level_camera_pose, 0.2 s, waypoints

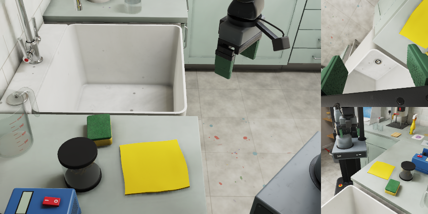R 174 447 659, 0 100 0, -67 0 -74, 92. Camera 709, 0 67 75, 100 -1 0
R543612415500600500433500426092

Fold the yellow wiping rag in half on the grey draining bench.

R541614413500600501444500417056
